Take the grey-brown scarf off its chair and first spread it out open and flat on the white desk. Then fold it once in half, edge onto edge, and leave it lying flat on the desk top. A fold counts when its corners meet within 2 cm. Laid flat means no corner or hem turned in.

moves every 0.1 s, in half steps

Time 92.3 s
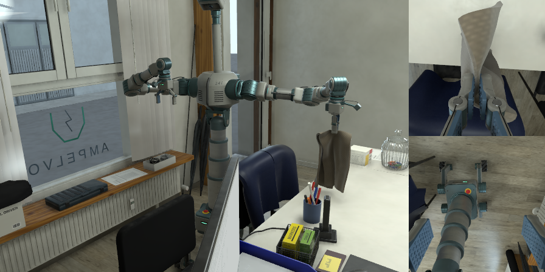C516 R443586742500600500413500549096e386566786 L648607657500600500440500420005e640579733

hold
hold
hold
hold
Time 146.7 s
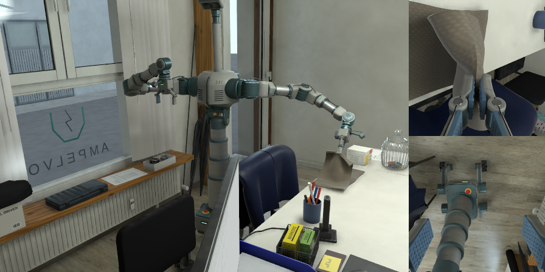C516 R443586742500600500413500549096e386566786 L678655712461570440455429446004e644583794

L538496548496500499500e500510500
L535498543
L521498528
L506496509500500502500
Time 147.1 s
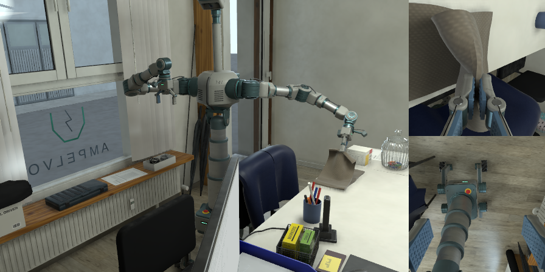C516 R443585742500600500413500549096e386566786 L684655719461569439455428447004e644585794

L500496502
hold
hold
hold
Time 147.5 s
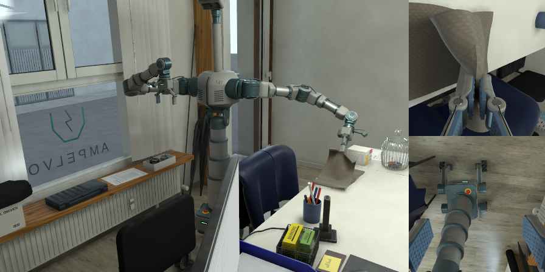C516 R443586742500600500413500549096e386566786 L684655719461569440456428446004e644585794

hold
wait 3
L501498504498500500500
L511508516498498498500
L523518529499496496500
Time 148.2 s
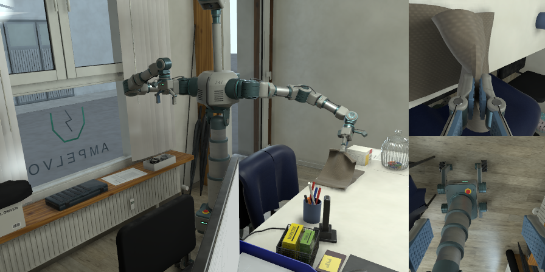C516 R443586742500600500413500549096e386566786 L685656721462570439455428446004e644586794

L528524536497494493500
L528524536497494493500
L526524535500494492500
L526524535501494492500
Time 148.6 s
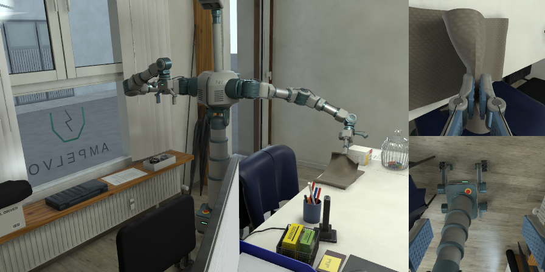C516 R443585742500600500413500549096e386566786 L691662728468571437454430445004e643591795

L525524531501496494500
L521524526501498494500
L518524522
L515522519503500496500
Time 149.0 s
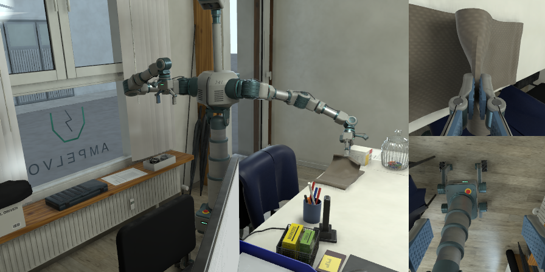C516 R443585742500600500413500549096e386566786 L697668734472572437453432444004e642596792

L513522519505500495500
L511524518
L513524519505500497500
L512524514505500495500
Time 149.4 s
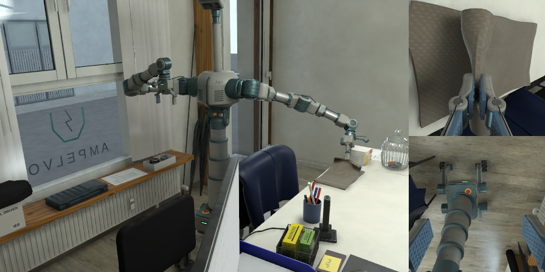C516 R443585742500600500413500549096e386566786 L700674737474575439451435442004e642600787

L508520512505500495500
L506516509505500495500e496520479
L506516509505500495500
L504518509505500495500
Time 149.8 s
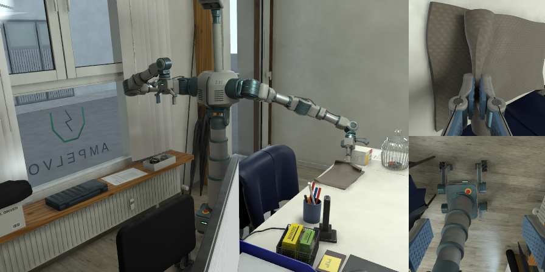C516 R443585742500600500413500549096e386566786 L701679739476577441449439440004e642604782

L504516509505500495500
L505514507505500495500
L501508504505500497500
hold
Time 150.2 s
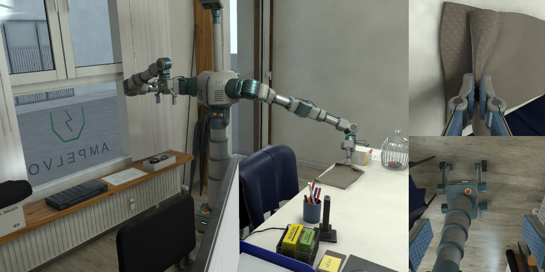C516 R443586742500600500413500549096e386566786 L702683740478580444448442438004e642606778

hold
hold
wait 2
L498498502
hold
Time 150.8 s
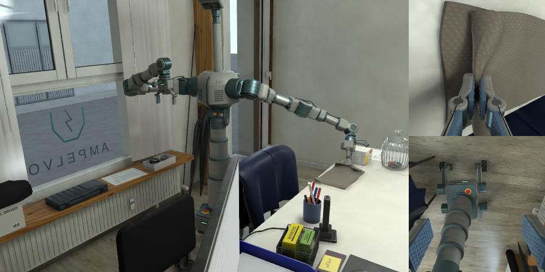C516 R443586742500600500413500549096e386566786 L702683740478580444448442437004e642606778

hold
hold
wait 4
L502498502512496490517
L504498503522494482521
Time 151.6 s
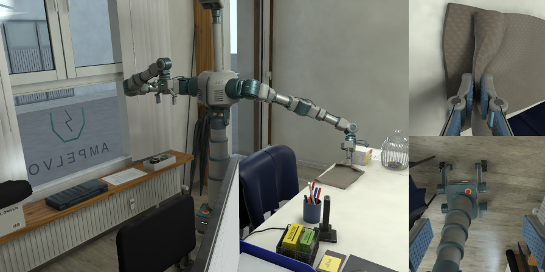C516 R443586741500600500413500549096e386566786 L703683740483584449446449433011e642604783

L503498505526492479500
L507500505528492481500
L511500506528492481500
L513502505526490481500
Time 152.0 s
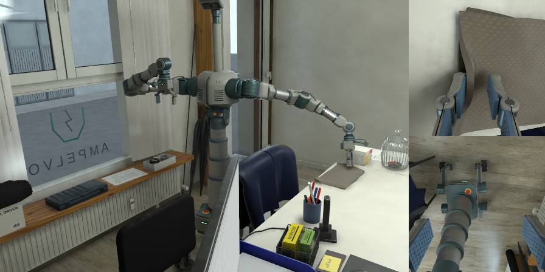C516 R443586742500600500413500549096e386566786 L705684741499595467445472421025e643594791

L516502501521490486500e515470476
L519500495516490493500e514482460
L522498492513490494500
L522496490511490496500
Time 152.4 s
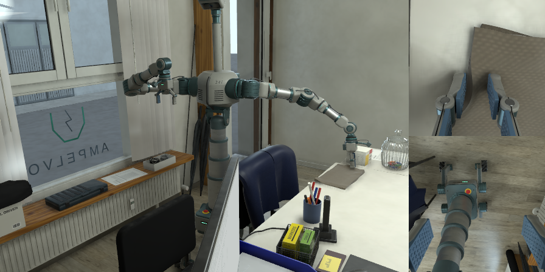C516 R443585742500600500413500549096e386566786 L710685739506598479450485415025e646589785

L524496490509490496500
L524498490507492495500
L524496490505492497500e498528467
L526494493502492498500e494536466
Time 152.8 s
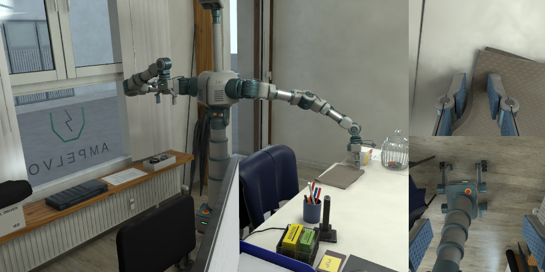C516 R443586742500600500413500549096e386566786 L715685736510598484455490411025e646592777

L528496493500492498500e492538458
L528498493501494496500e491536449
L523490494501494496500e494524456
L515476495503496496495e501506476
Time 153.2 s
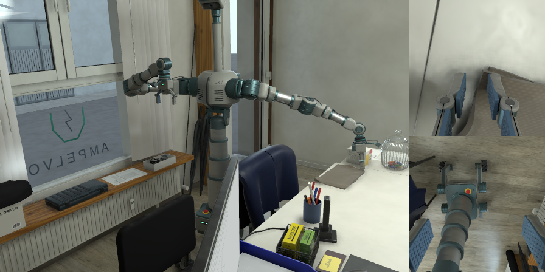C516 R443586742500600500413500549096e386566786 L721684735512598485460491409025e645599769

L500460498504500499500e505484515
L485448505506504499489e509466551
L464448507506506499500e509454569
L442460503506506503495e507450562
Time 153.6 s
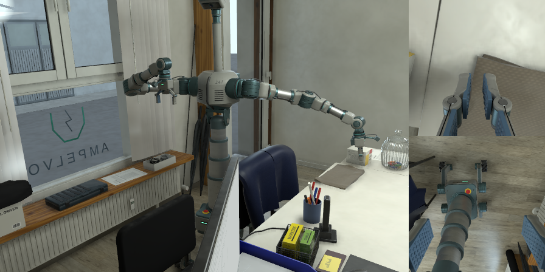C516 R443585742500600500413500549096e386566786 L716674735512599489457496410012e646592778

L425474500507506505500
L415486498507504505493
L411490499507504507500
L413492500507504507500
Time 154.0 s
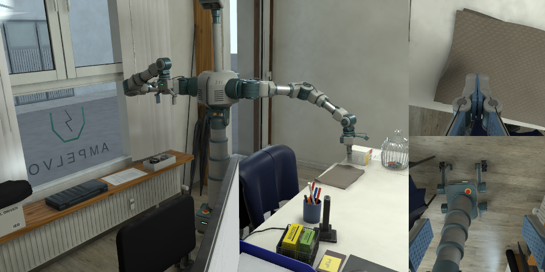C516 R443586742500600500413500549096e386566786 L698671734509599495454499411000e646581790

L439494501505502507500
hold
L495500503
hold
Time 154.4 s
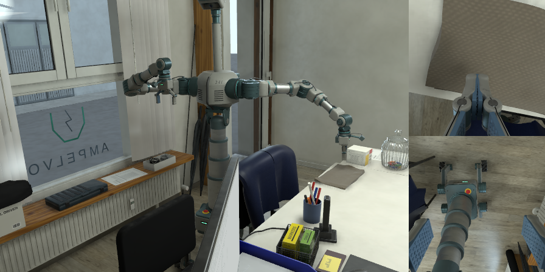C516 R443586742500600500413500549096e386566786 L693671734507600496454500411000e646578792

hold
L498496502
hold
hold
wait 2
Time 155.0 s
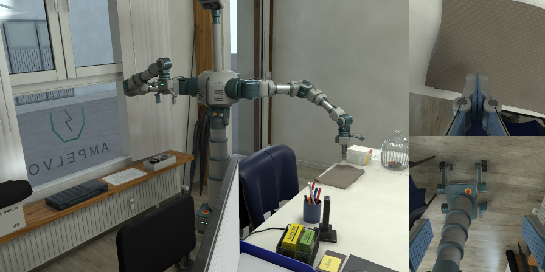C516 R443586742500600500413500549096e386566786 L693671734506600496454500411000e646578792

L492474521505506507522
L484452540511510516540
L481442547513510519540
L481444545511512518540
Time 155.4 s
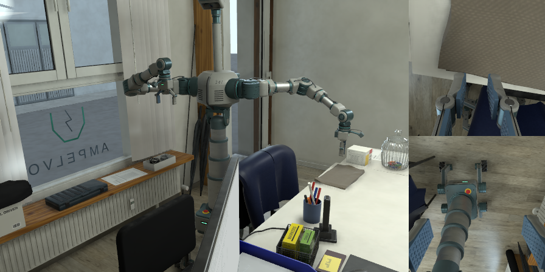C516 R443586742500600500413500549096e386566786 L691663740498600502449501414035e645573794

L481444545511512518530
L481444545512512521531
L482442543512510521500
L482446541513510519500
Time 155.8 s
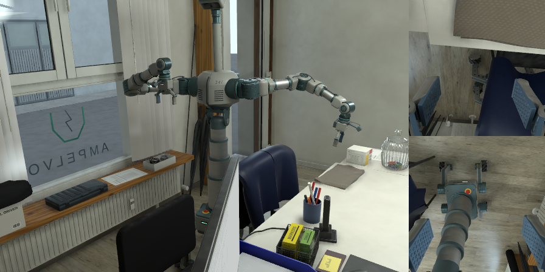C516 R443586742500600500413500549096e386566786 L687652749485598512441500419087e644567797

L489466528508506512500
L496486511
hold
hold
